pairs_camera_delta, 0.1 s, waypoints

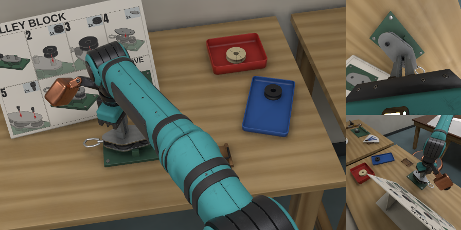R -126 40 1279, 6 67 74, -38 70 -61, 8. Base. Camera 1877, -6 -67 -74

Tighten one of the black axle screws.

position x=+0 y=+0 z=-1 rotation rx=+4.0 ry=+41.3 rz=+45.1 grip=-8 | base forward=+0 left=+0 turn_left=+0.0
